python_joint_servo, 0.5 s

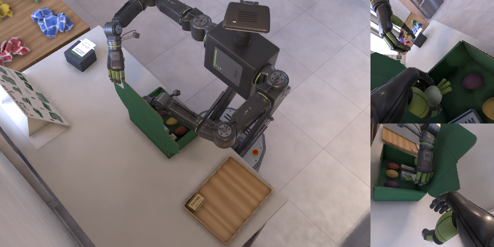R joints 83 90 -78 106 117 -61 -41, 413 -372 951, 5 6 -100, 62 78 8, 51, tips 15 14 124, 21 80 125, 4 80 125, -13 81 122, -28 82 110. L joints 84 4 -89 85 83 -52 -15, 441 -170 881, 17 0 -99, 3 100 0, 42, tips 15 -16 125, 21 -72 125, 3 -76 125, -13 -70 121, -28 -70 109. Torso joints 358. Base. Camera 1019 652 2506, -36 -35 -87, -72 70 1
right.servo_j([1.446, 1.563, -1.367, 1.855, 2.036, -1.056, -0.707])
right.gripper.move(0.051)
right.move_thumb(0.015, 0.014, 0.124)
right.move_index(0.021, 0.080, 0.125)
right.move_middle(0.004, 0.080, 0.125)
right.move_ring(-0.013, 0.081, 0.122)
right.move_little(-0.028, 0.082, 0.110)
left.servo_j([1.458, 0.075, -1.553, 1.476, 1.443, -0.905, -0.257])
left.gripper.move(0.042)
left.move_thumb(0.015, -0.016, 0.125)
left.move_index(0.021, -0.072, 0.125)
left.move_middle(0.003, -0.076, 0.125)
left.move_ring(-0.013, -0.070, 0.121)
left.move_little(-0.028, -0.070, 0.109)
torso.move(0.358)
base.move(0.000, 0.000, 0.000)

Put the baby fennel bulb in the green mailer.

right.servo_j([1.450, 1.562, -1.363, 1.854, 2.037, -1.063, -0.704])
right.move_index(0.021, 0.079, 0.125)
right.move_middle(0.004, 0.079, 0.125)
left.servo_j([1.396, 0.075, -1.618, 1.454, 1.394, -0.821, -0.270])
left.gripper.move(0.028)
left.move_thumb(0.014, -0.034, 0.122)
left.move_index(0.020, -0.063, 0.123)
left.move_middle(0.004, -0.069, 0.123)
left.move_ring(-0.012, -0.067, 0.121)
left.move_little(-0.028, -0.071, 0.109)
torso.move(0.355)
